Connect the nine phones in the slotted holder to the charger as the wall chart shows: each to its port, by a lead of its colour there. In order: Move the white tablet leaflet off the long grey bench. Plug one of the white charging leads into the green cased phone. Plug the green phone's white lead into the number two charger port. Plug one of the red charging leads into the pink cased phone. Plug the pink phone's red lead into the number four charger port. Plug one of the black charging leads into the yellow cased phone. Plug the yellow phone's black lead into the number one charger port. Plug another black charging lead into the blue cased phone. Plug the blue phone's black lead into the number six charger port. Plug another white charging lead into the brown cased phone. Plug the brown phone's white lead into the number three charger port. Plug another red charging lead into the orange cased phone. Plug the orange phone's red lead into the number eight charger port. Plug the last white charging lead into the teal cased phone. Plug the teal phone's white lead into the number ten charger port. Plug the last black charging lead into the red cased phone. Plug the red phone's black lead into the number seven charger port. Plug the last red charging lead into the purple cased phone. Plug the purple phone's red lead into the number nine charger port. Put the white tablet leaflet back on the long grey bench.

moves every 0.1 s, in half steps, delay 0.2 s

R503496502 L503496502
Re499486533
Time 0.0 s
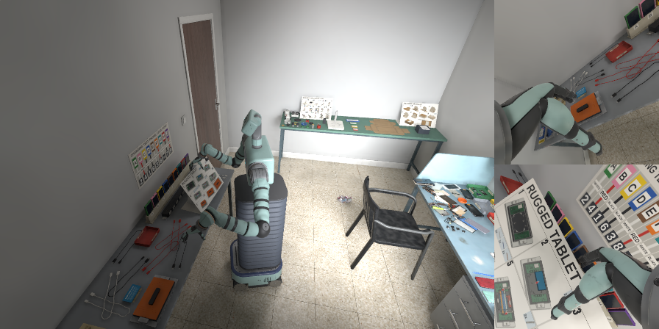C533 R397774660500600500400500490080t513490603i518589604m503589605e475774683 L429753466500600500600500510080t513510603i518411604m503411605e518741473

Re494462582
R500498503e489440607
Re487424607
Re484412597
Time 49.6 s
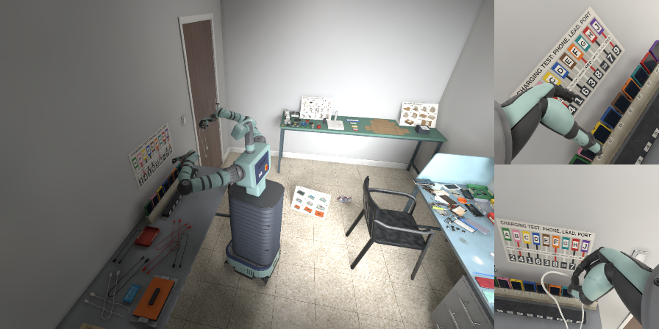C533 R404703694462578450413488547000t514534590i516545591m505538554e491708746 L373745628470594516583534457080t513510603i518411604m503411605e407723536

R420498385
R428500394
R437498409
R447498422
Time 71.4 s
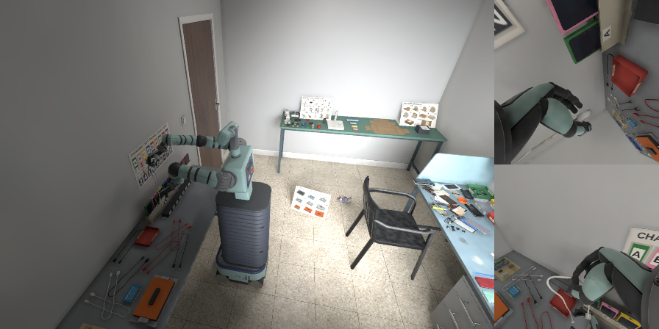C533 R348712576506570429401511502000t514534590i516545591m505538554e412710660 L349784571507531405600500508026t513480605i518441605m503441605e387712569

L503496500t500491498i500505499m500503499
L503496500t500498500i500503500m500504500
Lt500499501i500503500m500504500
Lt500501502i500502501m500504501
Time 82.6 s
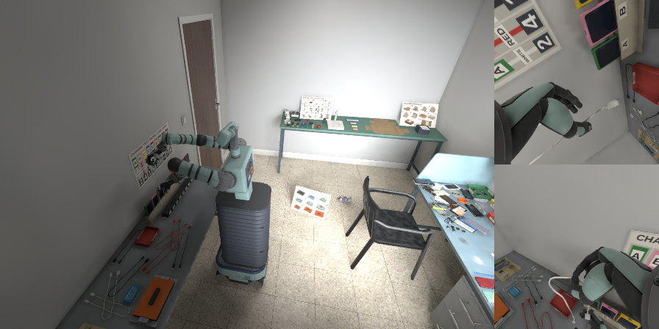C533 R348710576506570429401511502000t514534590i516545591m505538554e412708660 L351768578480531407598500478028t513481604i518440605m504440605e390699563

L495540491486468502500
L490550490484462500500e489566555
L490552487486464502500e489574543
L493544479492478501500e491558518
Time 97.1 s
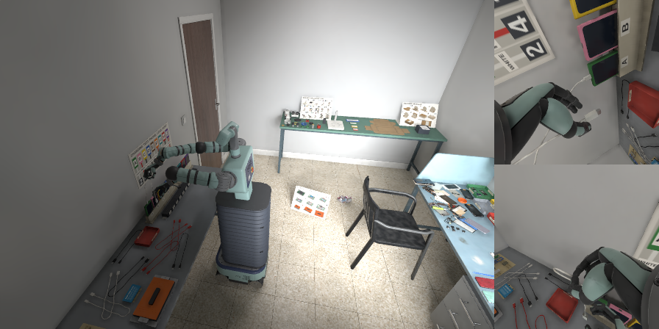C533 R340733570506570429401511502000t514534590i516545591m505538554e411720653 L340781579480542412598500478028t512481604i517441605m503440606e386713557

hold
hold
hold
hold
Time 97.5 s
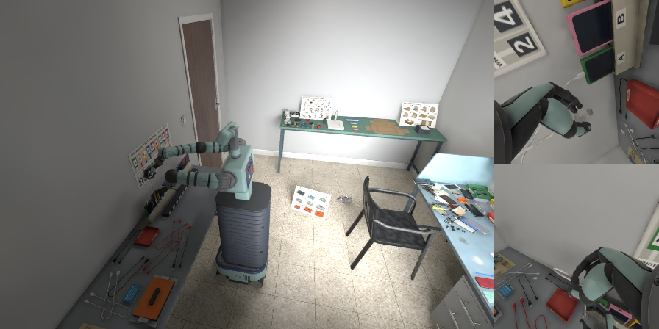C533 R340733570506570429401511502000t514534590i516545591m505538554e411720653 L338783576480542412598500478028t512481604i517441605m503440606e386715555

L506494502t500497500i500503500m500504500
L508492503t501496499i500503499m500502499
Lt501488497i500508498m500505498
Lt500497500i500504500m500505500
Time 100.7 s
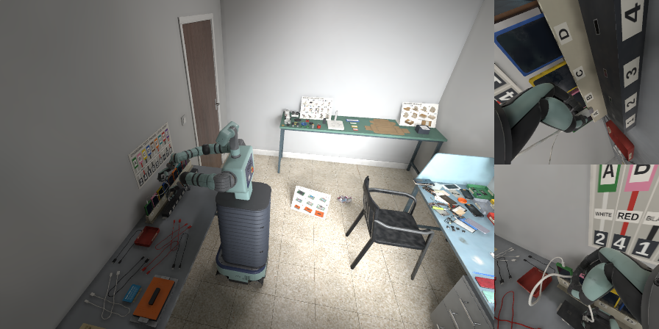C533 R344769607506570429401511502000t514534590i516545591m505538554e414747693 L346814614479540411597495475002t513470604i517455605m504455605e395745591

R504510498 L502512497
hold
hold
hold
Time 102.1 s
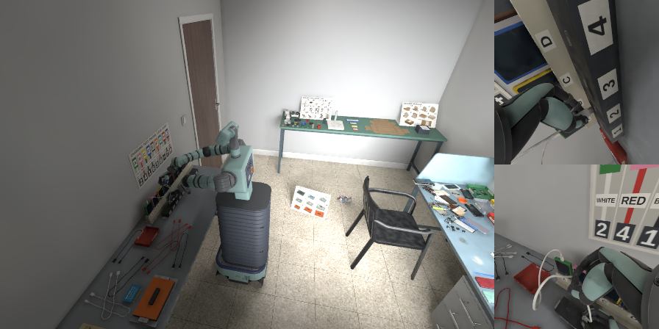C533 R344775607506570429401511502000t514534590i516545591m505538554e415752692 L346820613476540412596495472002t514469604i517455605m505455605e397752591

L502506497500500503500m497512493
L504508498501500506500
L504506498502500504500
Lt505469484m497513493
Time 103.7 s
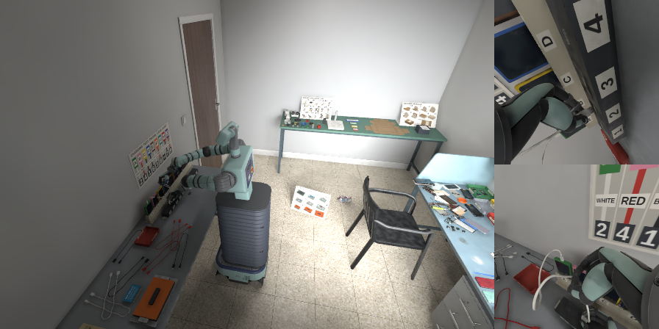C533 R344775607506570429401511502000t514534590i516545591m505538554e416752692 L346820613474540412596498471001t514469604i517455605m504456605e397752591

L503496500499502494500
L502496501497504488500m498513493
L502496501496504486500
L502498501499502492500
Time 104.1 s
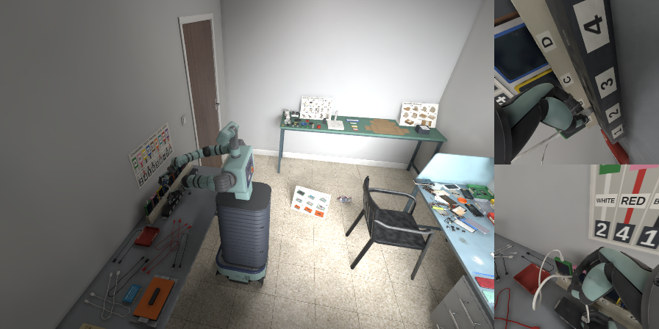C533 R344775607506570429401511502000t514534590i516545591m505538554e416752692 L346820613474540412595495470001t514469604i517455605m507455605e396751590

Lm501509495
Lm501508496
hold
Li499520490m500510495
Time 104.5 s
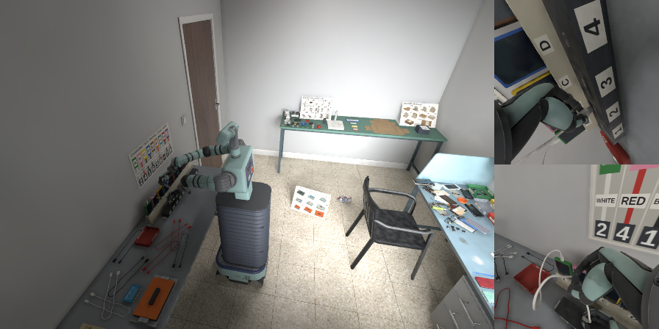C533 R344775607506570429401511502000t514534590i516545591m505538554e416752692 L345820614475541412594489469001t515469604i517454605m504456605e396751590

hold
L504496498498500499500t503470484m501508495
L505498497499502494500
L504500495499502494500
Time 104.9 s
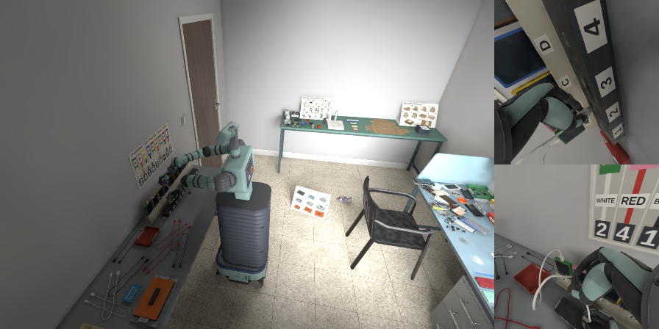C533 R344775607506570429401511502000t514534590i516545591m505538554e416752692 L345820614475541412594489469001t515469604i517454605m503456605e396751590

L504502495
L502504497502500501500
L504506498501500506500
L504506498501500506500
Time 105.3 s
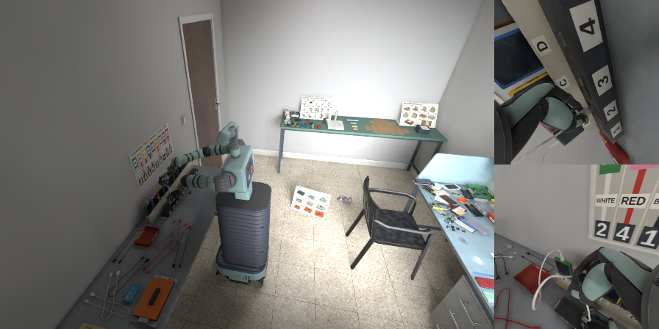C533 R344775607506570429401511502000t514534590i516545591m505538554e416752692 L346821613476541412594486468001t515469604i517454605m502456605e396751589

hold
hold
L503498500
L503492500
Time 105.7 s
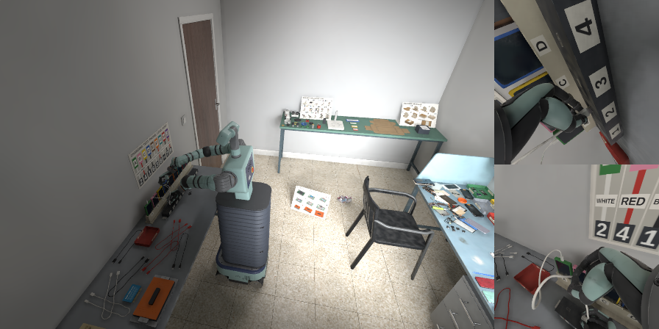C533 R344775607506570429401511502000t514534590i516545591m505538554e416752692 L346822613474541412594489468001t513469604i517454605m501455605e396752590

L503488500t503471485i499521489
L504488498
L502490497
hold
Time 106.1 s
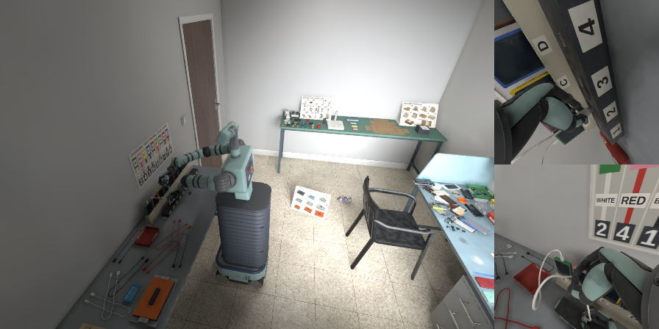C533 R344775607506570429401511502000t514534590i516545591m505538554e415752692 L346821613475541412594489468001t514469604i517454605m501456605e396751589

hold
hold
L501500498500506500500
L498502496500512500500e495492496
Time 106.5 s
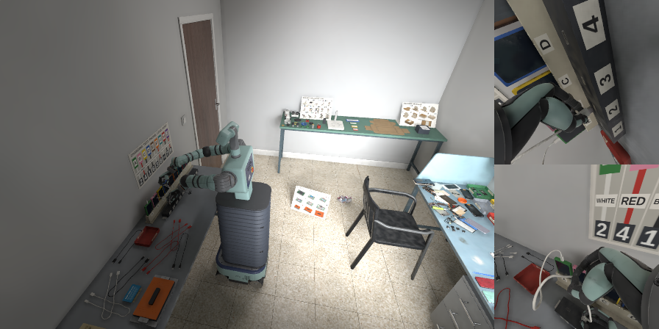C533 R344775607506570429401511502000t514534590i516545591m505538554e416752692 L346820613475541412594489468001t514469604i517454605m501456605e395750589

L499500494500510500500
L502498497
L503500500t501471485m503509496
L503504500
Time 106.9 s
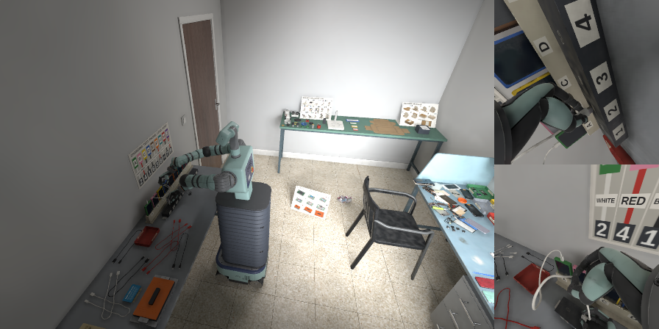C533 R344775607506570429401511502000t514534590i516545591m505538554e416752692 L345821613469541414592489462001t514469604i517454605m501456605e394749588

L503506500500500503500
L504506498502500507500m500512494
L504504498
Lm499513493
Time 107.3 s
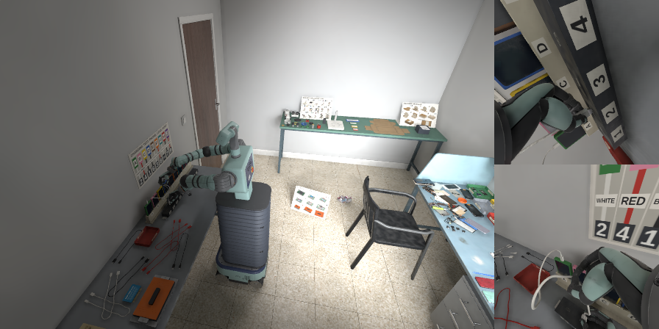C533 R344775607506570429401511502000t514534590i516545591m505538554e416752692 L345822613468540414592492462002t512468604i517454605m505454606e395750589

hold
hold
L504496498
L504490498t504472485m498514492
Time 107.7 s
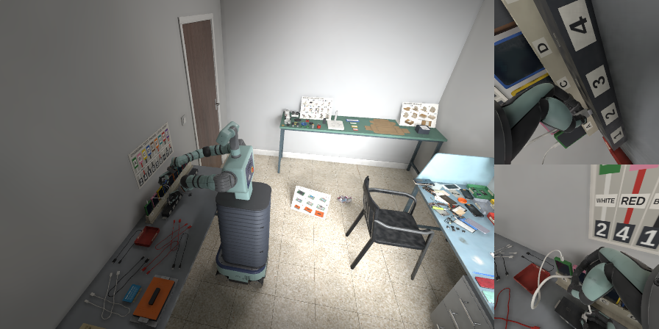C533 R344775607506570429401511502000t514534590i516545591m505538554e415752692 L345822613468540414592492462001t512468604i517454605m506454606e395751589

L504486498
L504486498
L504490498
hold
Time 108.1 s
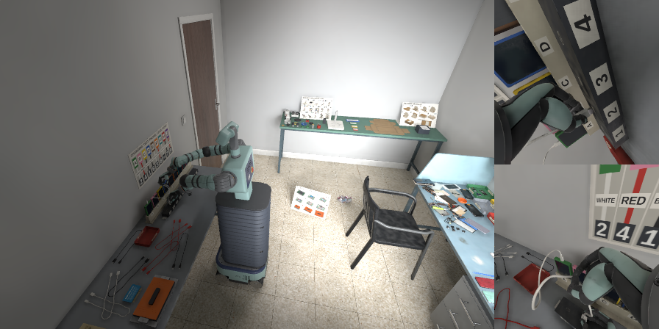C533 R344775607506570429401511502000t514534590i516545591m505538554e415752692 L345820613468541414592492462002t513469604i517454605m504454606e394749588

hold
hold
L505498504506500499500
L508500506511500499500
hold
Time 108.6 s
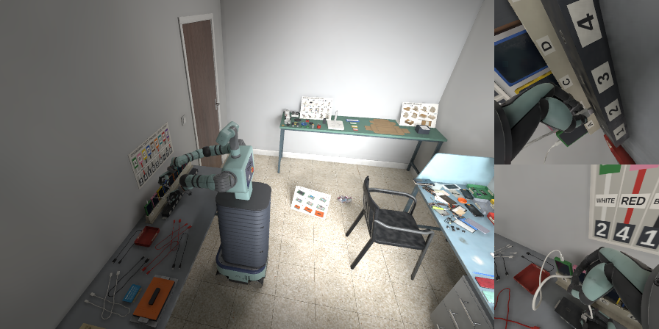C533 R344775607506570429401511502000t514534590i516545591m505538554e416752692 L345820613468541415592492462002t513469604i517454605m504454606e394748588

L506498499
L504502498
L501506498
L501506498502500504500
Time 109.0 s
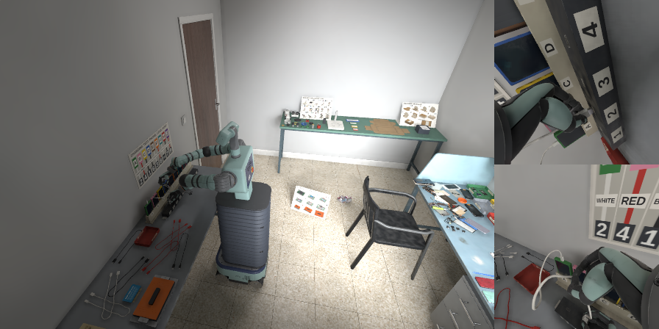C533 R344775607506570429401511502000t514534590i516545591m505538554e416752692 L346821614468545416592493461002t513469604i517454605m504454606e394748587

L504508498503500505500t505471485m500513492
L504508495502500504500
L504506495
hold
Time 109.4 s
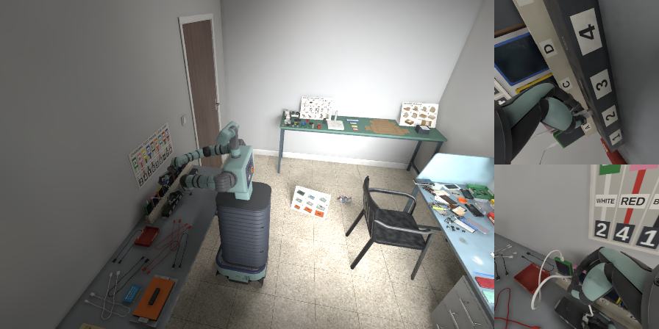C533 R344775607506570429401511502000t514534590i516545591m505538554e416752692 L346822614467545417592496461001t511469603i517455605m504454606e394749588

hold
L502500497t508472485
L502492497
L502490497
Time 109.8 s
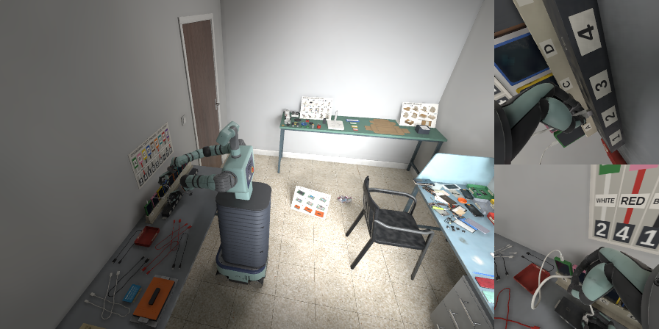C533 R344775607506570429401511502000t514534590i516545591m505538554e415752692 L346822614467544417592497461002t510468603i517455605m504454606e394750588

L502490497
L504490498
hold
L503496500
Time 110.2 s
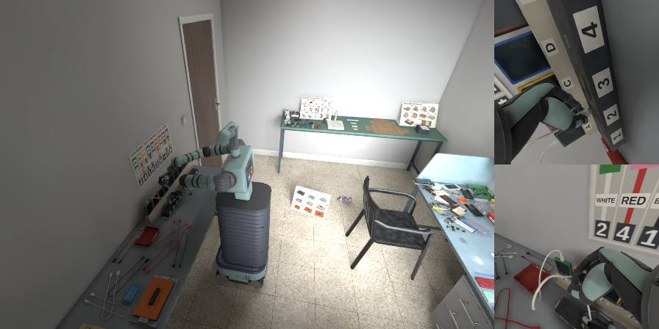C533 R344775607506570429401511502000t514534590i516545591m505538554e415752692 L346821614467545417592497461001t514469604i517455605m504455605e394748587

hold
L501498498
L495498493499500494500
L493498489497500490500t504471485m500511494
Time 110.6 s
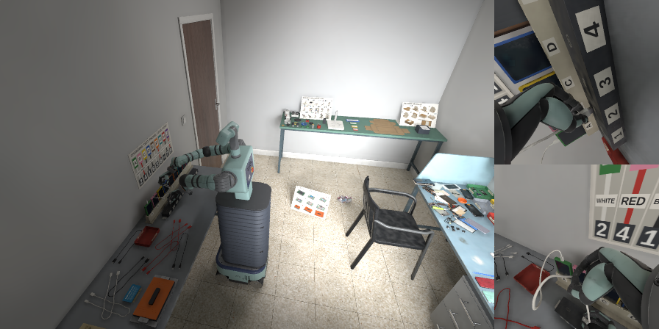C533 R344775607506570429401511502000t514534590i516545591m505538554e416752692 L346820614467545417592497461001t514469604i517455605m504455605e394748587

L496496492
L498496496
L501500498m502507497
L503504500
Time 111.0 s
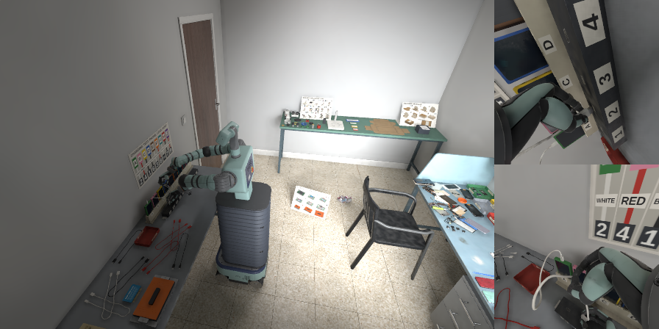C533 R344775607506570429401511502000t514534590i516545591m505538554e416752692 L345821612469545416592492461001t514469604i517454605m501456605e393748586

L504506498502500504500
L504508498502500507500t502471485m502508496
hold
L502506497m502509495
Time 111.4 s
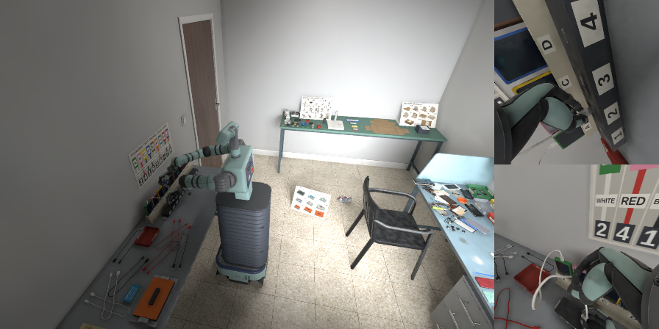C533 R344775607506570429401511502000t514534590i516545591m505538554e415752692 L345821613468545417592494461001t514469604i517454605m502456605e394749586

hold
Lm501511494
hold
L504502495
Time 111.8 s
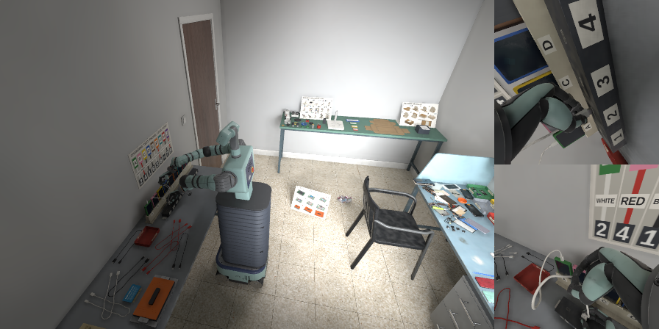C533 R344775607506570429401511502000t514534590i516545591m505538554e416752692 L345822613467545417592496461001t512469604i517454605m504455605e394749587

L504496495
L502492497
L504488498
L504488498
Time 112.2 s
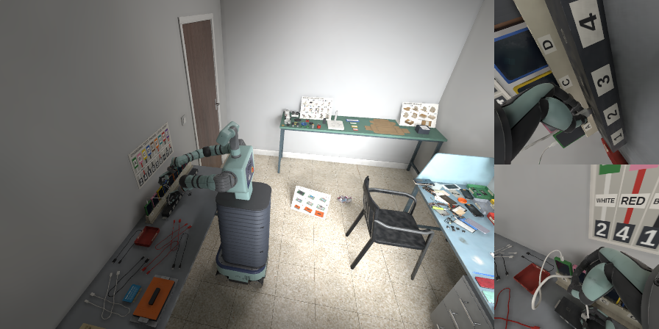C533 R344775607506570429401511502000t514534590i516545591m505538554e415752692 L345821612467545417592496461001t513469604i517454605m503455605e394749586

hold
hold
hold
hold
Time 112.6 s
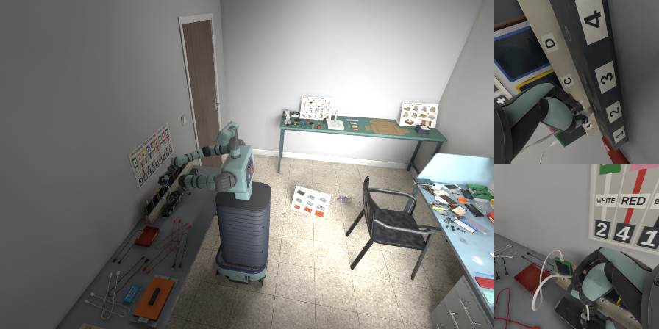C533 R344775607506570429401511502000t514534590i516545591m505538554e415752692 L345820612468545417592495461001t513469604i517454605m503455605e393748586

L506500502499500502500
L509500505
L508498503
L504498501
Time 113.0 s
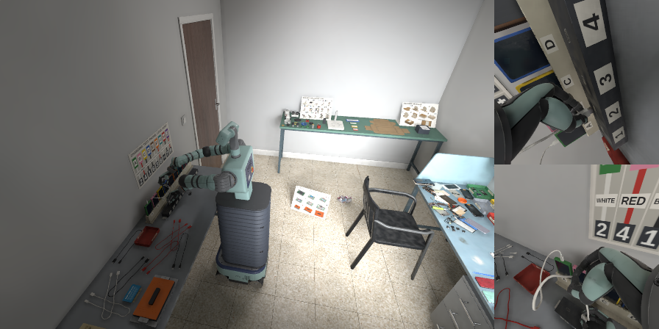C533 R344775607506570429401511502000t514534590i516545591m505538554e416752692 L346820613467544417592496461001t513469604i517454605m503455605e393748587

L503502500
L501504498
L502506497499500504500
L504506498501500506500
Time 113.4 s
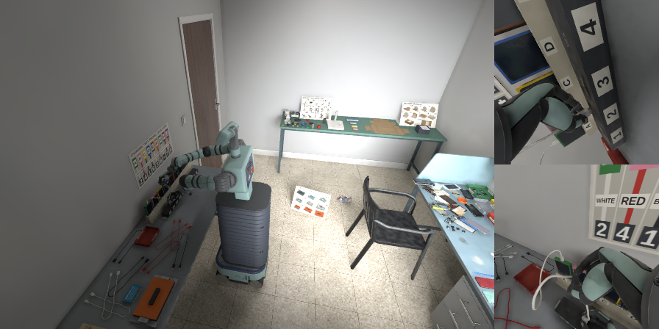C533 R344775607506570429401511502000t514534590i516545591m505538554e416752692 L346821613467544417592496462001t513469604i517455605m503455605e394749587

L504506498502500504500
hold
hold
L503498500
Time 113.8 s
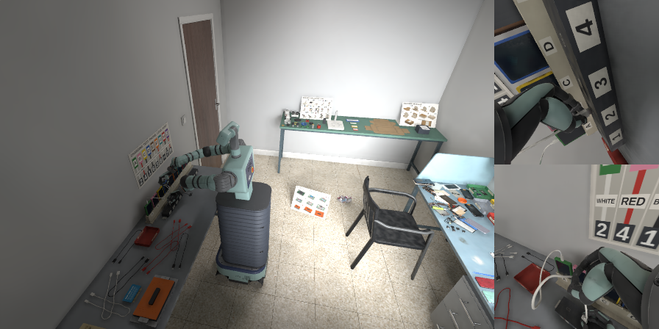C533 R344775607506570429401511502000t514534590i516545591m505538554e415752692 L346822613466543417592499461001t512469604i517455605m503455606e395751587

L503492500
L501490498
L501488498
hold
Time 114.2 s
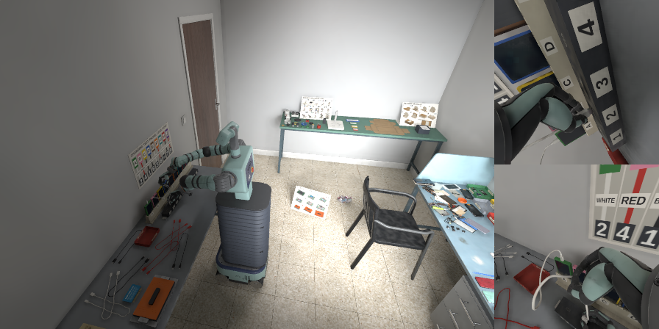C533 R344775607506570429401511502000t514534590i516545591m505538554e415752692 L346821613466544417592499461002t513469604i517455605m503455606e394750587

L504492498
hold
hold
L500500497497498500500
